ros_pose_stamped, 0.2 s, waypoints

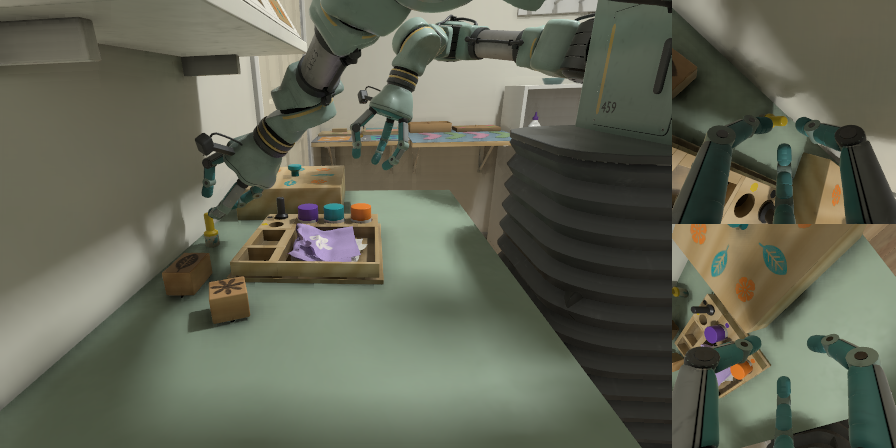R 456 -221 119, 36 13 -93, -87 -31 -38, 60, tips 0 -38 147, 33 19 146, -33 19 146. L 722 -15 84, 71 -19 -68, 65 -18 74, 31, tips 0 24 147, 20 -11 146, -20 -11 147. Base. Camera 455 566 261, 10 -93 -35, -99 -10 -3
right_pose: {position: {x: 0.4564, y: -0.2214, z: 0.1185}, orientation: {x: -0.801, y: 0.566, z: -0.109, w: 0.159}}
right_gripper: {position: 0.0598}
right_thumb: {thumb_x: 0.0000, thumb_y: -0.0377, thumb_z: 0.1466}
right_index: {index_x: 0.0330, index_y: 0.0191, index_z: 0.1464}
right_middle: {middle_x: -0.0329, middle_y: 0.0187, middle_z: 0.1464}
left_pose: {position: {x: 0.7218, y: -0.0152, z: 0.0842}, orientation: {x: 0.726, y: 0.558, z: 0.247, w: 0.318}}
left_gripper: {position: 0.0310}
left_thumb: {thumb_x: 0.0000, thumb_y: 0.0237, thumb_z: 0.1465}
left_index: {index_x: 0.0204, index_y: -0.0115, index_z: 0.1462}
left_middle: {middle_x: -0.0205, middle_y: -0.0113, middle_z: 0.1466}
base: {forward: 0.0000, left: 0.0000, turn_left: 0.000}

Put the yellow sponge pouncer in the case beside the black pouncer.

right_pose: {position: {x: 0.4566, y: -0.2214, z: 0.1184}, orientation: {x: -0.801, y: 0.566, z: -0.109, w: 0.159}}
right_gripper: {position: 0.0599}
right_thumb: {thumb_x: 0.0000, thumb_y: -0.0378, thumb_z: 0.1465}
right_index: {index_x: 0.0332, index_y: 0.0191, index_z: 0.1463}
right_middle: {middle_x: -0.0333, middle_y: 0.0188, middle_z: 0.1463}
left_pose: {position: {x: 0.7384, y: -0.0189, z: 0.0683}, orientation: {x: 0.739, y: 0.571, z: 0.220, w: 0.283}}
left_gripper: {position: 0.0363}
left_thumb: {thumb_x: 0.0000, thumb_y: 0.0263, thumb_z: 0.1465}
left_index: {index_x: 0.0229, index_y: -0.0127, index_z: 0.1462}
left_middle: {middle_x: -0.0229, middle_y: -0.0125, middle_z: 0.1466}
base: {forward: 0.0001, left: -0.0001, turn_left: 0.000}
